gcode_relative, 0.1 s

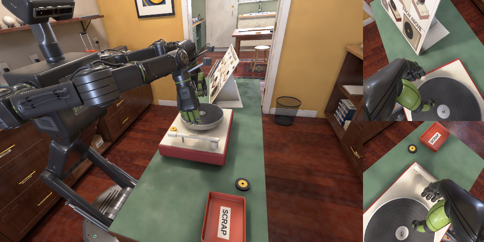R 518 122 998, 14 49 -86, 24 -86 -45, 60, tips 15 9 124, 21 84 125, 4 84 125, -12 85 122, -27 83 111. L 495 300 998, 28 -44 -86, 1 -89 46, 59, tips 15 -10 124, 21 -84 125, 4 -84 125, -12 -85 122, -27 -84 111. Base. Camera 691 -486 1377, -32 77 -55, 94 32 -9

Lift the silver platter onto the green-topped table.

T1 G91 G1 X0.7 Y1.1 Z-5.1 A0.0 B0.0 C0.0 S59.8
T2 G91 G1 X0.1 Y-0.8 Z-5.2 A0.0 B0.0 C0.0 S59.5
